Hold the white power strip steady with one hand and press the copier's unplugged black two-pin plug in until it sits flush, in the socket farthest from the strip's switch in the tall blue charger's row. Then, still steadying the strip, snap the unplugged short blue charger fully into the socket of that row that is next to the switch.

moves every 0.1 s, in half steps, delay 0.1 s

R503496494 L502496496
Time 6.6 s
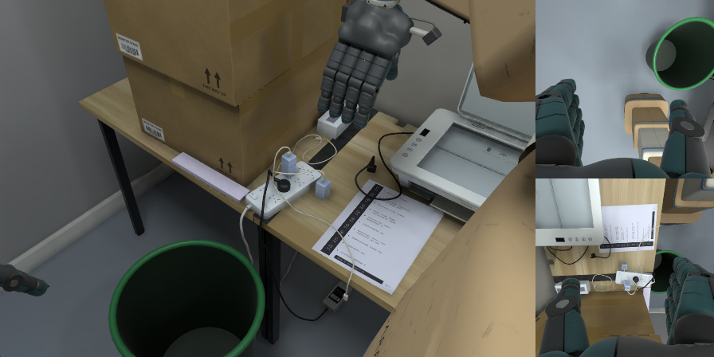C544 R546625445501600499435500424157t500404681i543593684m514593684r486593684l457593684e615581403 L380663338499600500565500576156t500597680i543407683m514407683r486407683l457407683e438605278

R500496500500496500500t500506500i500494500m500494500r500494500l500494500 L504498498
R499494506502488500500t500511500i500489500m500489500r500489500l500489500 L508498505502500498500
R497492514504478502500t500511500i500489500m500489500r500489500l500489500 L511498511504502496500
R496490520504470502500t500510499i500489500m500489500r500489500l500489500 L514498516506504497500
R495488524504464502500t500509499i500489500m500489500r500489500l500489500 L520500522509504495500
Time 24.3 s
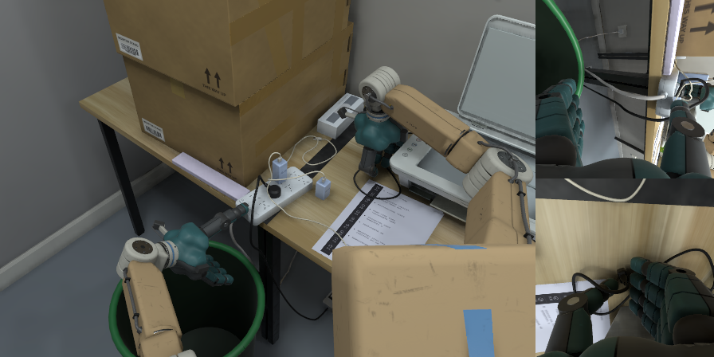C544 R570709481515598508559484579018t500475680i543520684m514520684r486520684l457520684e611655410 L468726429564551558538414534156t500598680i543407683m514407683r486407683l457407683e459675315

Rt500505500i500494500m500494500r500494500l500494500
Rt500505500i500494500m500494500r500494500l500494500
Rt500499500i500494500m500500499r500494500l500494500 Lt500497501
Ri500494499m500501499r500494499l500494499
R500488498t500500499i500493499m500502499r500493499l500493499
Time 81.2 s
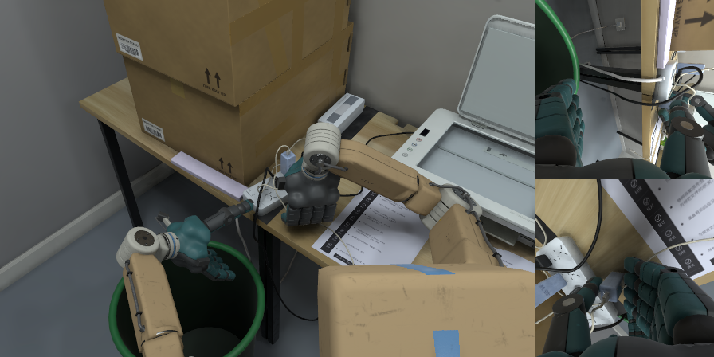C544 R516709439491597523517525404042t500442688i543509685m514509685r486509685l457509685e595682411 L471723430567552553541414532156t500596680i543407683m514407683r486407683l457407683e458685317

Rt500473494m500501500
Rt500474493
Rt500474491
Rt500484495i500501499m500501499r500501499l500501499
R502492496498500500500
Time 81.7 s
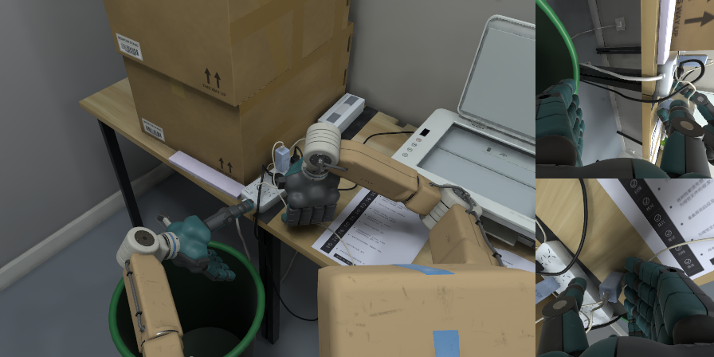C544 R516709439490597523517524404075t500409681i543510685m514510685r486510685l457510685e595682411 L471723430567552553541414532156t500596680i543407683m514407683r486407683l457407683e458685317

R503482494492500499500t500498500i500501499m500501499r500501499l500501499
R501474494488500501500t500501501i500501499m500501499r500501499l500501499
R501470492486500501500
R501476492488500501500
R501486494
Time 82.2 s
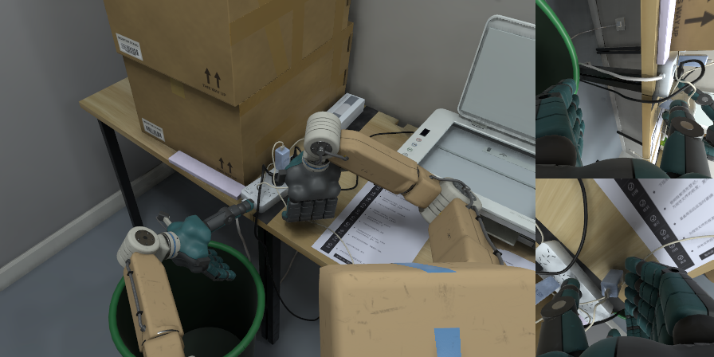C544 R517704438491599514517515403081t500405680i543511684m514511684r486511684l457511684e594677414 L471723430567552553541414532156t500596680i543407683m514407683r486407683l457407683e458685317

hold
hold
Rt500498497i500506499m500506499r500506499l500506499
Ri500508500m500508500r500508500l500508500
Rt500499498i500511502m500511502r500511502l500511502
Rt500504500i500513503m500513503r500513503l500513503
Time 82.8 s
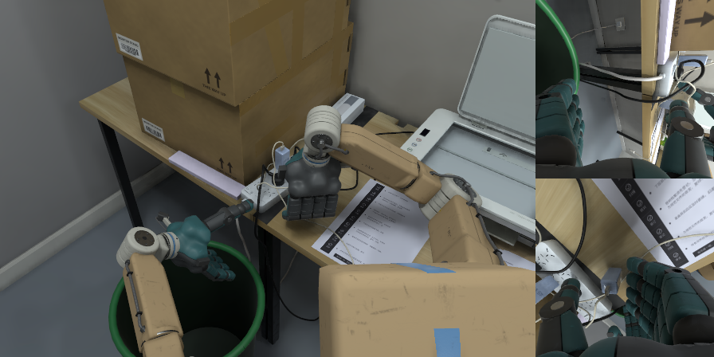C544 R516704438490599512517514402085t500405679i543515683m514515683r486515683l457515683e594677414 L471723430567552553541414532156t500596680i543407683m514407683r486407683l457407683e458685317

Rt500507501i500513503m500513503r500513503l500513503
Rt500508502i500512502m500512502r500512502l500512502
Rt500509501i500511501m500511501r500511501l500511501
Ri500510500m500510500r500510500l500510500
Ri500510500m500510500r500510500l500510500
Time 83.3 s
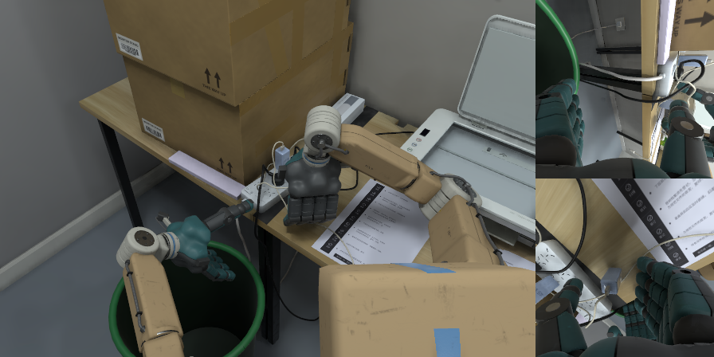C544 R517704438490599512517514402096t500411680i543533687m514533687r486533687l457533687e594677414 L471723430567552553541414532156t500596680i543407683m514407683r486407683l457407683e458685317

Ri500510500m500510500r500510500l500510500
Ri500510499m500510499r500510499l500510499
Ri500510499m500510499r500510499l500510499
Ri500510499m500510499r500510499l500510499
R501498508i500511499m500511499r500511499l500511499
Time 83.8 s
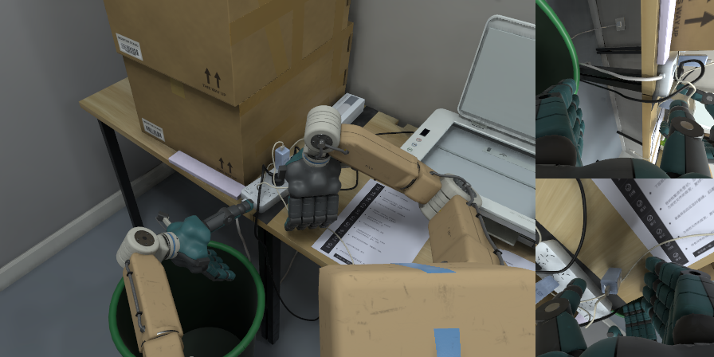C544 R517704438490599512517514402105t500416680i543547686m514547686r486547686l457547686e594677414 L471723430567552553541414532156t500596680i543407683m514407683r486407683l457407683e458685317

R502500520i500511498m500511498r500511498l500511498
R499502530i500510498m500510498r500510498l500510498
R494504534i500508498m500508498r500508498l500508498
R490504533i500505499m500505499r500505499l500505499
R487502529
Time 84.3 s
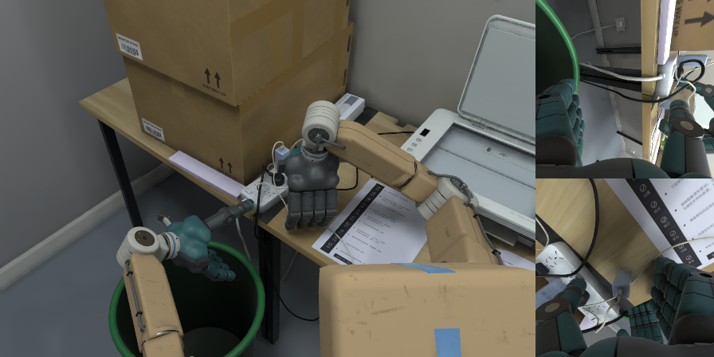C544 R516705445490599512517513402121t500416680i543563684m514563684r486563684l457563684e591679414 L471723430567552553541414532156t500596680i543407683m514407683r486407683l457407683e458685317

R488500519502500502500
R489498509
R492496499502500502500
R493496489502500502500
R492496481502500504500
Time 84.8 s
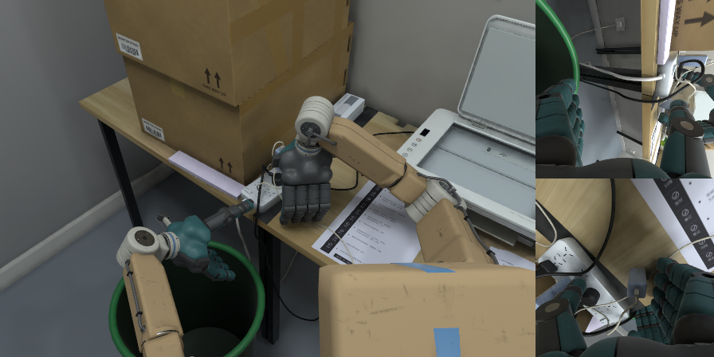C544 R513706449489599512517513402122t500416680i543564683m514564683r486564683l457564683e587680414 L471723430567552553541414532156t500596680i543407683m514407683r486407683l457407683e458685317

R491496475
R487496470500500504500
R485496468500500504500t500500501
R489496473500498504500
R491496475498498504500
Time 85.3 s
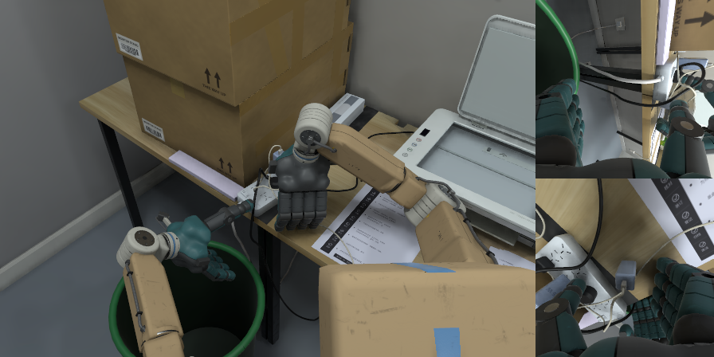C544 R510706443486598512516515402123t500415680i543564683m514564683r486564683l457564683e587682414 L471723430567552553541414532156t500596680i543407683m514407683r486407683l457407683e458685317

R492496481t500502501
R494496485500498502500t500504501
Rt500507502
Rt500510502
Rt500512502
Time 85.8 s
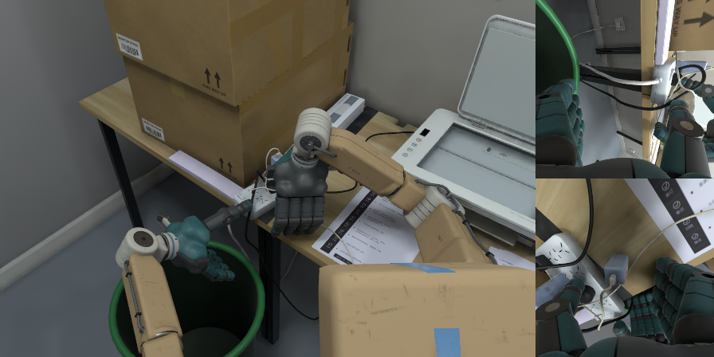C544 R508706440484598512515514402125t500413680i543564683m514564683r486564683l457564683e587683413 L470723430567551553540414532156t500596680i543407683m514407683r486407683l457407683e458685317

Rt500513501
Rt500512501
R499496494
Rt500505501
Rt500500502
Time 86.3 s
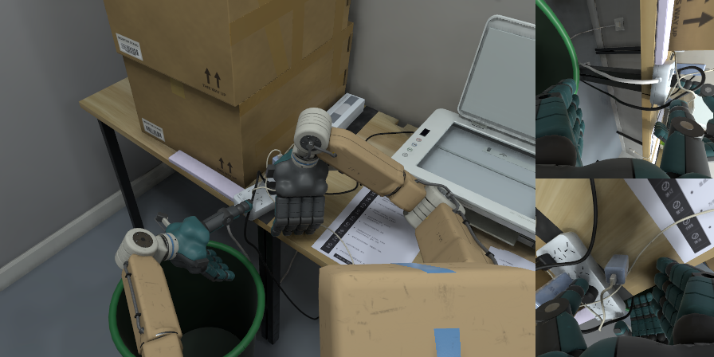C544 R508706440484598512515514402118t500421680i543564683m514564683r486564683l457564683e587683413 L470723430567551554540414531156t500596680i543407683m514407683r486407683l457407683e458685317

Rt500497502
R499496494t500497502
R501494494502498500500t500495500 L500494496498498502500
R507492493506498499500t500494499 L496494498
R513488491510498497500t500494498 L494496501
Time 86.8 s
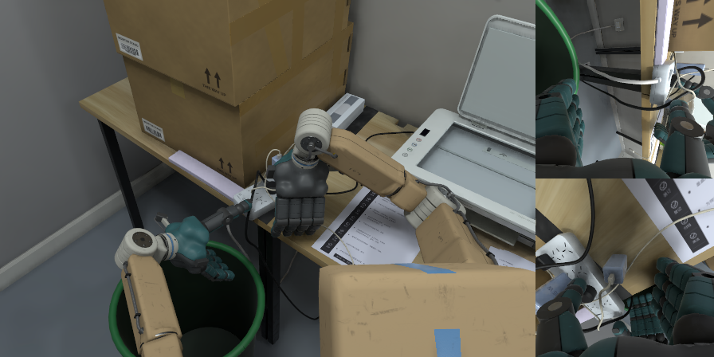C544 R508706439484598513514515402123t500415682i543564683m514564683r486564683l457564683e587683413 L470723430567551554540414532156t500597680i543407683m514407683r486407683l457407683e458685317

R517484490514500497500t500496497 L495498506500496502500
R521484490516502498500t500501499 L498500504
R523486490516504498500t500503500 L500504500
R523488490516504498500 L500504496498498500500
R521490492516504498500t500503500 L503506492
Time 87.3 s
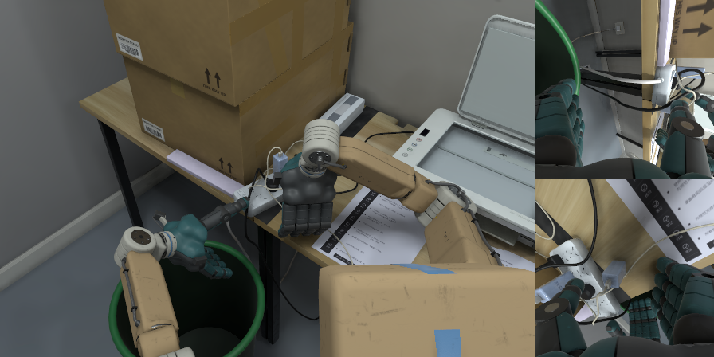C544 R514703437487595529513531406125t500414680i543564683m514564683r486564683l457564683e594681412 L468724432567551555539414532156t500599679i543407683m514407683r486407683l457407683e457679319

R515492492512502499500 L501506492t500497501
R511494495508502499500 L501506492
R508494497 L501506490t500494503
R506496497502500498500 L501504488
L501502488t500491504
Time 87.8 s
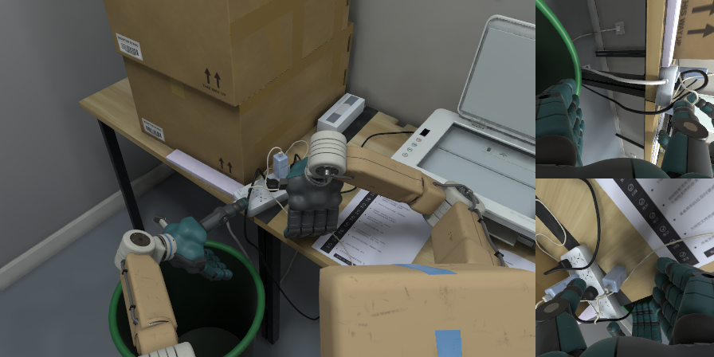C544 R516702436488593536511537408122t500416680i543564683m514564683r486564683l457564683e596680412 L468726432567550555539413531156t500602677i543407683m514407683r486407683l457407683e456677320

Lt500490505
Lt500489505
Lt500488506
Rt500510500i500492500m500492500r500492500l500492500 L503502490t500487506
Rt500512501i500485500m500485500r500485500l500485500 Lt500487506
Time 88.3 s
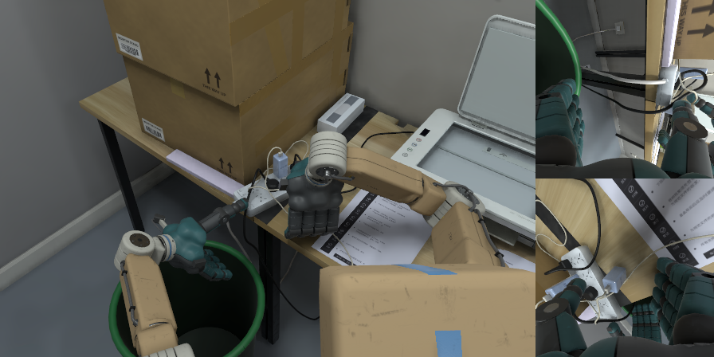C544 R516702436488593536512537408122t500416680i543564683m514564683r486564683l457564683e596680412 L468726432567550555539413531156t500601678i543407683m514407683r486407683l457407683e456678320

Rt500512501i500487501m500487501r500487501l500487501 Lt500486506
Rt500511500i500489501m500489501r500489501l500489501 Lt500486507
Rt500507500i500490501m500490501r500490501l500490501 Lt500485507
Ri500490501m500490501r500490501l500490501
Ri500490501m500490501r500490501l500490501 Lt500485506
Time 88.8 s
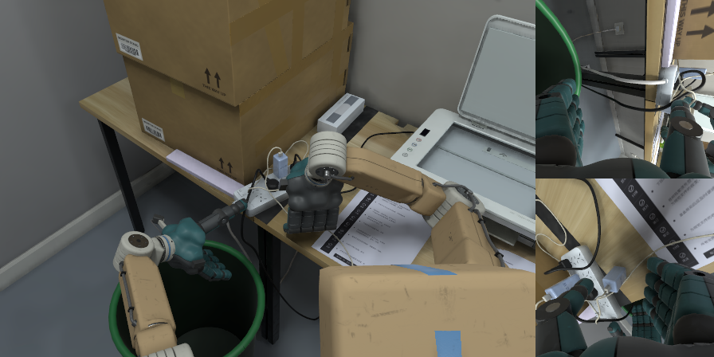C544 R516702436488593536512537408088t500431680i543545685m514545685r486545685l457545685e596680412 L467726432567549556538413531156t500598680i543407683m514407683r486407683l457407683e456678320

Ri500490500m500490500r500490500l500490500
Ri500489500m500489500r500489500l500489500
Rt500501500i500489499m500489499r500489499l500489499
Ri500489499m500489499r500489499l500489499
Ri500489499m500489499r500489499l500489499
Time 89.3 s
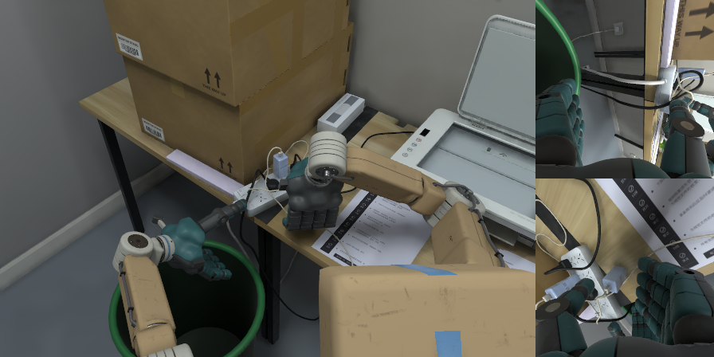C544 R516702436488593536512537408074t500431680i543531685m514531685r486531685l457531685e596680412 L467725432567549556538413531156t500596681i543407683m514407683r486407683l457407683e456678320

Ri500490499m500490499r500490499l500490499
Ri500490499m500490499r500490499l500490499 L507504491
Ri500490498m500490498r500490498l500490498 L503498488
Ri500490498m500490498r500490498l500490498 L497490486
Ri500490498m500490498r500490498l500490498 L494482481t500490504
